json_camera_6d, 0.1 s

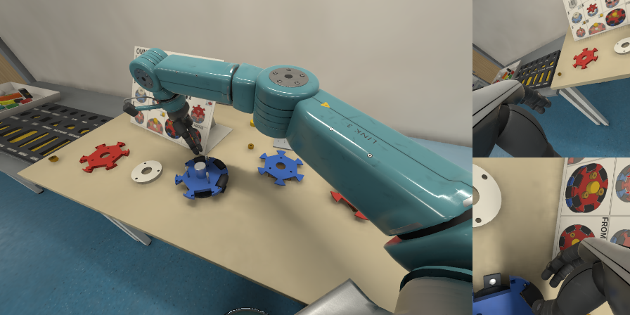R -122 -24 479, 43 88 20, -14 -16 98, 29, tips 15 25 125, 24 69 125, 6 69 126. L -482 125 36, 0 72 70, 38 64 -66, 96, tips 15 12 123, 21 -106 124, 4 -106 125. Base. Head -23 44. Camera 383, 0 -72 -70
{"right": {"position": [-0.122, -0.024, 0.479], "rotation": [-0.893, 0.447, -0.059, -0.143, -0.156, 0.977], "gripper": 0.029, "thumb": [0.015, 0.025, 0.125], "index": [0.024, 0.069, 0.125], "middle": [0.006, 0.069, 0.126]}, "left": {"position": [-0.482, 0.125, 0.036], "rotation": [0.923, -0.268, 0.275, 0.384, 0.645, -0.661], "gripper": 0.096, "thumb": [0.015, 0.012, 0.123], "index": [0.021, -0.106, 0.124], "middle": [0.004, -0.106, 0.125]}, "base": [0.000, 0.000, 0.000], "head": [-0.394, 0.773]}

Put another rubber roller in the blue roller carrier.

{"right": {"position": [-0.121, -0.051, 0.456], "rotation": [-0.878, 0.469, -0.095, -0.195, -0.169, 0.966], "gripper": 0.031, "thumb": [0.015, 0.024, 0.125], "index": [0.023, 0.070, 0.125], "middle": [0.006, 0.070, 0.125]}, "left": {"position": [-0.482, 0.125, 0.036], "rotation": [0.923, -0.268, 0.275, 0.384, 0.645, -0.661], "gripper": 0.096, "thumb": [0.015, 0.012, 0.123], "index": [0.021, -0.106, 0.124], "middle": [0.004, -0.106, 0.125]}, "base": [0.000, 0.000, 0.000], "head": [-0.391, 0.773]}
